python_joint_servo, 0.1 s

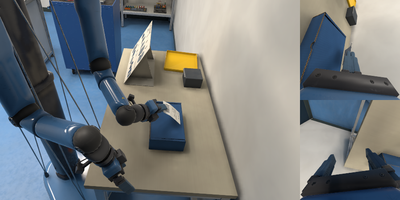R joints 9 -5 117 12 -88 -53, 480 -229 1020, 41 16 -90, -68 71 -19, 94. L joints -41 12 81 -68 -105 -17, 494 116 1051, 41 83 -38, 47 16 87, 0. Torso joints 840. Base. Camera 649 -525 1677, -24 71 -67, 93 37 6
right.servo_j([0.154, -0.095, 2.038, 0.218, -1.540, -0.923])
right.gripper.move(0.094)
left.servo_j([-0.722, 0.210, 1.410, -1.181, -1.837, -0.305])
left.gripper.move(0.000)
torso.move(0.840)
base.move(0.000, 0.000, 0.000)

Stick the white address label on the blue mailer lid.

right.servo_j([0.151, -0.096, 2.040, 0.217, -1.540, -0.921])
left.servo_j([-0.736, 0.230, 1.383, -1.178, -1.847, -0.290])
